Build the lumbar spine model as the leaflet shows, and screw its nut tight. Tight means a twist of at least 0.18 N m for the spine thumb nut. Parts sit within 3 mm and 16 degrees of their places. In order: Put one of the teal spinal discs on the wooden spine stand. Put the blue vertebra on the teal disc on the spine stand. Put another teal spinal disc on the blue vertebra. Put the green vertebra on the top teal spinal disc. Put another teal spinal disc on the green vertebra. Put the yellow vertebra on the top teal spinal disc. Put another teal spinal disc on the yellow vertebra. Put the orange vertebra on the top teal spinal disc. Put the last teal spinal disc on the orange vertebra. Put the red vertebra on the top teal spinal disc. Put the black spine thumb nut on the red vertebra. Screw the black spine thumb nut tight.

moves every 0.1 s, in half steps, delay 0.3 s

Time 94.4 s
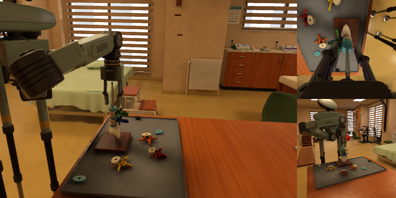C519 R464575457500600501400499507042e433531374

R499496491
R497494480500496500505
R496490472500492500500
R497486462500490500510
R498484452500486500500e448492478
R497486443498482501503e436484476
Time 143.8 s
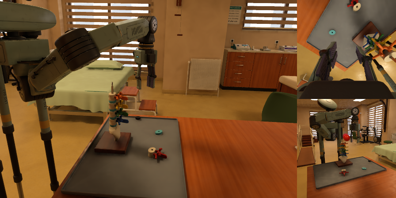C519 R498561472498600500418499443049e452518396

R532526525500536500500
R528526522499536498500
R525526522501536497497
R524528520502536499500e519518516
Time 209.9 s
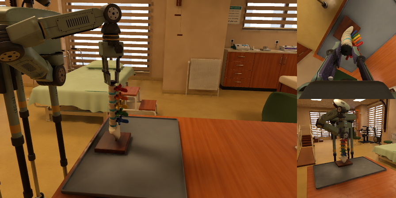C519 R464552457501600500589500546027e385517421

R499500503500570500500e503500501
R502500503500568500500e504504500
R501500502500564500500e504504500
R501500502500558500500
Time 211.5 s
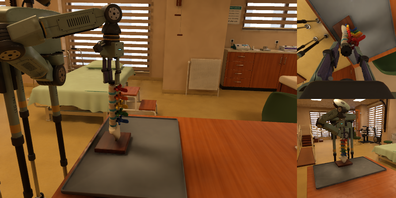C519 R465552457500600499582500442040e386517421

R500500500500428500500e524542482
R501500502500406500500e522536486
R501500502501396502500e510516494
R500498500501398502500e502500499
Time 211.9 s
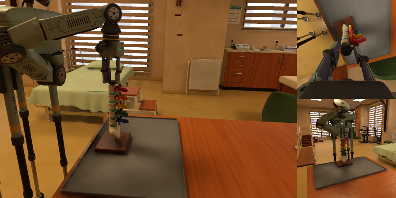C519 R464552456500600499593500463040e387519420

R500498500500398500500e497494502
R499500498500396500500e500502500
R497500499500396500500e502504499
R498498501500396500500e496496500
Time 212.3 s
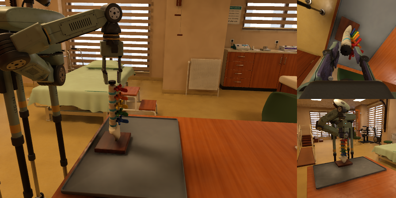C519 R465551457500600500592500539040e390524418

R498498501500394500500e495492503
R499500498500394500500e502504499
R499500498500394500500e502504499
R500500500501396502500e498496501
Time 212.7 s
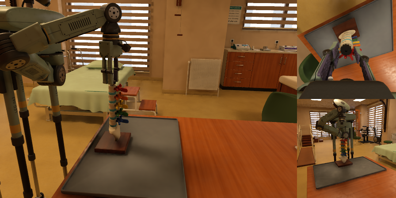C519 R464551457500600500537500593040e389523418

R500500500501396502500e498496501
R500500500500394500500e497500499
R500500500500398500500e500502500
R500498500500394500500e502502499
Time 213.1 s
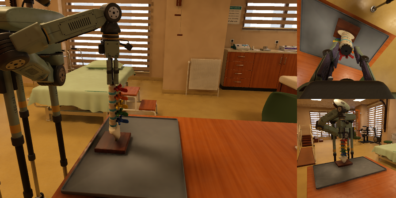C519 R464551457500600500459500591040e389523418

R500498500500396500500e500500500
R500500500500398500500e497494502
R500502500501396502500e502502499
R502502499501394502500e503504498
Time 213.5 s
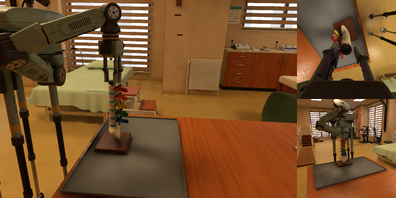C519 R463551457500600500407500535040e389524418

R502502499500394500500e498498501
R500500500500394500500e495494503
R498498501500396500500e502504499
R500498500500394500500e502502499
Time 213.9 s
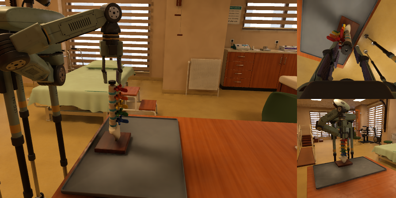C519 R464551456499600500409499458040e389524418

R502500499500396500500e498496501
R502500499500402500500e504504500
R502500499500418500500
R501502502500440500500
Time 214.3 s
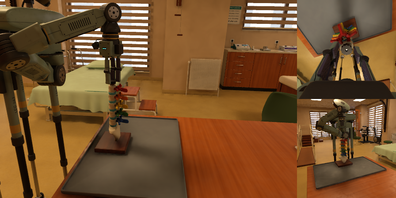C519 R464551456499600499466499406040e389524418

R501502502500468500500
hold
hold
R499500498500500500496
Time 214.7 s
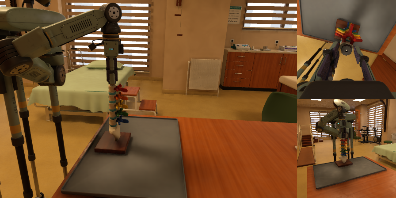C519 R464551456500600499520499402040e392527417

Re497492502
hold
hold
hold
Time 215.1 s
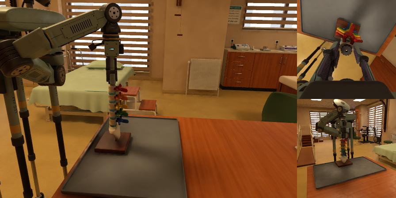C519 R464551456500600499522499402036e392528417

R502500499500500500482
hold
R500500500
hold
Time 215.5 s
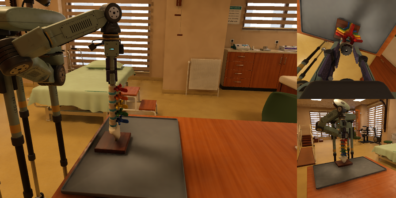C519 R464551456500600499522499402035e392527417

hold
hold
hold
hold
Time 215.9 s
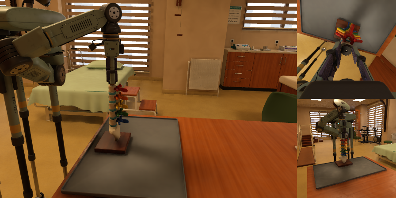C519 R464551456500600499522499402028e392527417

hold
hold
R499500498500512500500
R499500498500526500500
R499502498500542500500
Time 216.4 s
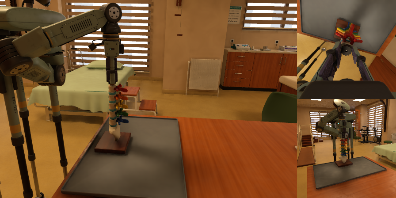C519 R464551456500600499522499402028e392527417

R499502498500554500500
R499502498500564500500
R499502498500568500500e477460517
R498502497500572500500
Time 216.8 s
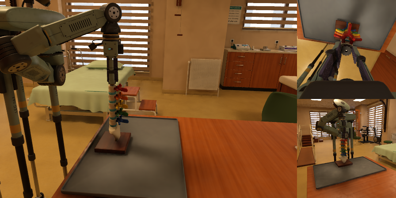C519 R464551456500600499504499400028e390525418

R498502497500574500500e493486507
R498502497500572500500e498500501
R498502497500574500500e502504499
R498502497500574500500e498500501
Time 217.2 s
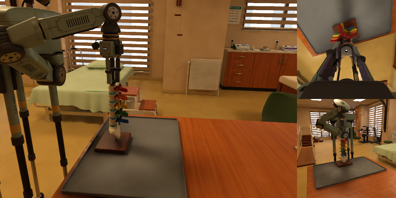C519 R464551456500600500455500411028e385517421

R498502497500572500500e501504497
R498502497500572500500e497500499
R498502497500574500500e501504497
R496502498500574500500e497500499
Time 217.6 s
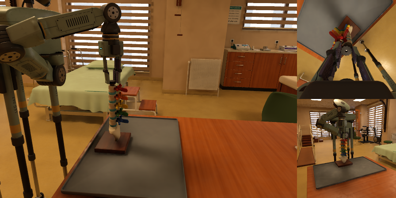C519 R464551456500600500415500447028e385518421

R496500498500574500500e499504498
R496500498500574500500e498500501
R497500499500572500500e500502500
R496500498500574500500e497496502
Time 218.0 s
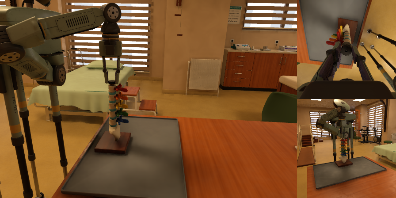C519 R464551456500600500400500499028e385518421

R496500498500572500500e499502498
R497500499498572501500e497500499
R497502499498572501500e502502499
R497502499500574500500e498498501
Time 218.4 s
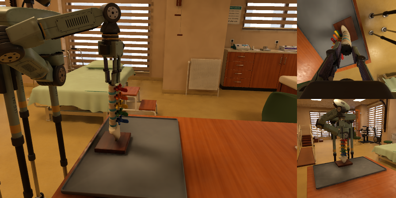C519 R463551456500600501414500552028e385518421

R497502499500572500500e502502499
R496502500498572501500e498498501
R496502500498574501500e502502499
R496502500498572501500e498498501
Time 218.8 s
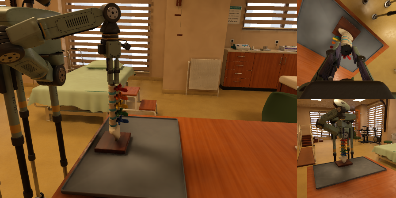C519 R463551457500600501454500589028e385518420

R498502501498572501500e502502499
R498502501498574501500e499496503
R498502501498572501500e503500501
R498500501498574501500
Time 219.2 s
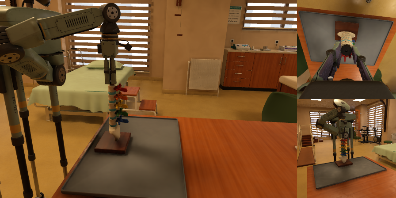C519 R463551457501600500506500600028e385518420

R499500503498572501500e498490504
R499500503498574501500e500498500
R498500501500572500500e503500501
R498500501500574500500e501496502
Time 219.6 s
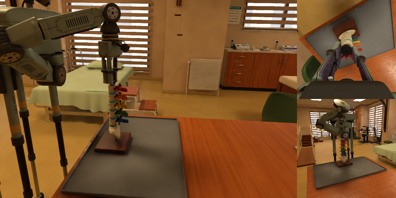C519 R464551457501600500557500582028e385517421

R498500501500572500500e503500501
R498500501500572500500e503500501
R498500501500574500500e502502499
R498500501500574500500e500498500
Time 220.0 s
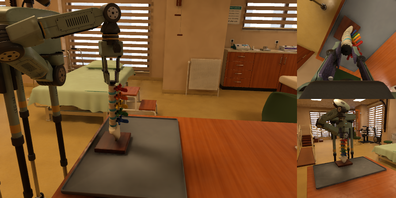C519 R464551457501600499592500540028e385517421

R498500501500570500500e502502499
R500500500500566500500e502502499
R500500500500560500500
R497498499500546500500e497496502
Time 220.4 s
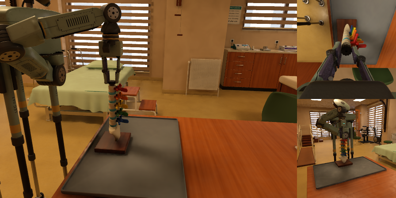C519 R464551457500600499599499486028e385517421

R497498499500534500500
R498498501500518500500
hold
hold
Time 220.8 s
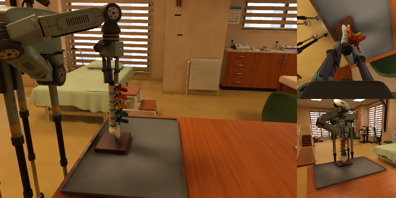C519 R464551456500600499584499445028e385516421

hold
R500498500500498500515
R498498501500498500512
hold
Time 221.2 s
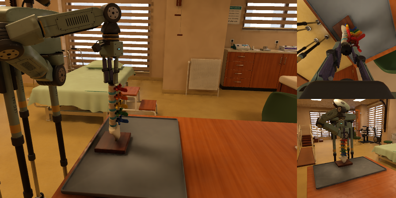C519 R464551456500600499579499439028e385516422

R500500500500500500500
hold
hold
R500500500500488500500
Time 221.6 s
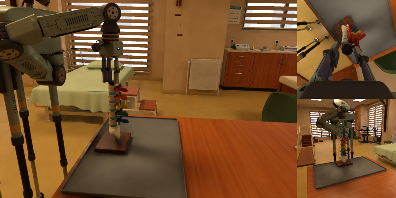C519 R464551456500600499579499439040e385516422

R500500500500468500500
R501500502500440500500e523534483
R501500502500414500500
R500500500500400500500e517526489
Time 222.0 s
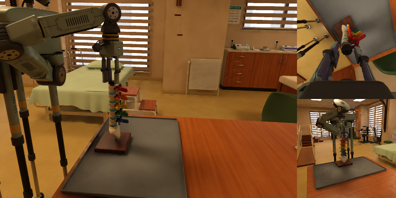C519 R464551456500600499583499445040e385516421

R499502498499396503500e503500501
R500500500498396501500e503500501
R500500500500394500500e502504499
R499502498500394500500e496500500
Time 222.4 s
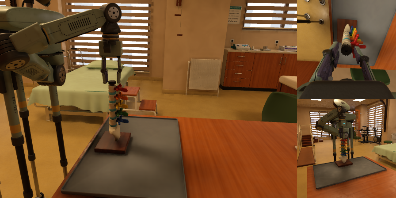C519 R464551457500600499600500507040e389523418

R497500499500394500500e496496500
R498500501501396502500e500500500
R500500500501394502500e498498501
R500500500500396500500e499502498
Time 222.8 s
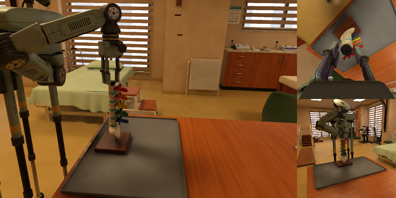C519 R464552457500600499565500576040e389523418

R500500500500396500500e501504497
R499502498500396500500e497500499
R499502498500396500500e494494501
R500500500501396502500e502504499
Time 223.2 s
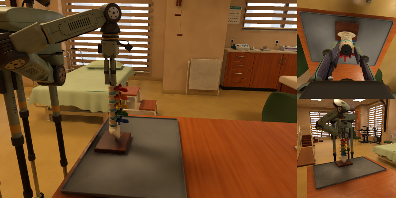C519 R464551457500600500490500600040e389523418

R500500500501394502500e503506498
R500500500500394500500e498498501
R499500498500394500500e494494501
R499500498500394500500e498498501
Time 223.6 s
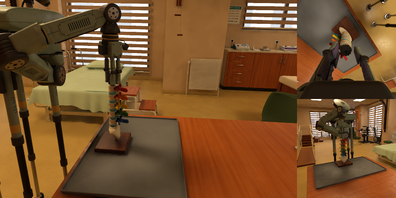C519 R463552457499600500422499563040e389524418

R500500500500394500500e498498501
R500500500500394500500e502502499
R502498499501396502500e503504498
R502500499501394502500e500500500
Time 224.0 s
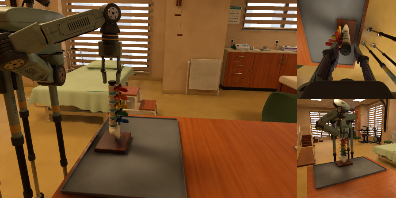C519 R463552456499600500401499488040e388523418

R501502497500394500500e495494503
R499500498500396500500e502504499
R500500500500394500500e503504498
R503502501500408500500e510510496
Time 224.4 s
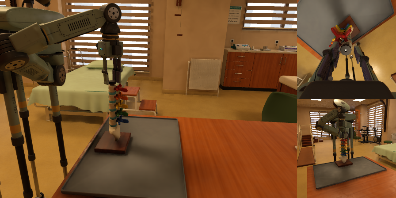C519 R463552456499600500439499421040e389524418

R500500500500430500500
R500500500500456500500
R500500500500480500500
hold
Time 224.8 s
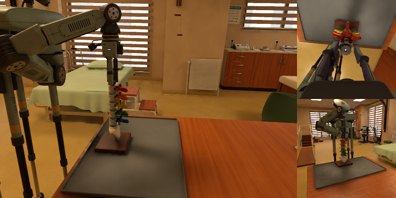C519 R464552456499600499508499400040e389525418

hold
hold
hold
hold
R501502502
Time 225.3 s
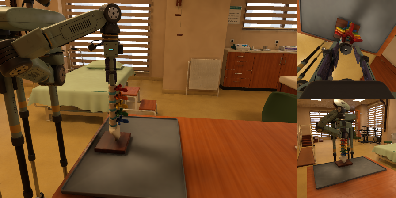C519 R464552456499600499522499402040e391528417

hold
hold
hold
R500500500500500500478
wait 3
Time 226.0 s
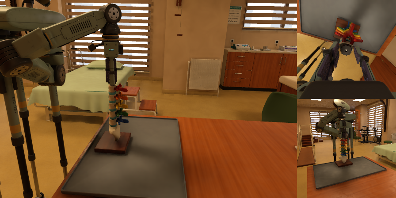C519 R464552456499600499522499402040e391528417

hold
hold
hold
hold
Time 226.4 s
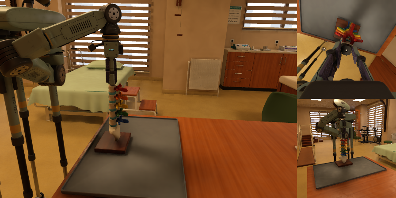C519 R464552456499600499522499402028e392528417

hold
hold
R500500500500512500500
R500500500500528500500
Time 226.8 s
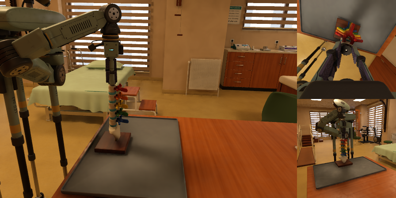C519 R464552456499600499522499402027e391528417

R499500498500542500500
R499500498500552500500e480468510
R499500498500564500500
R499500498500570500500
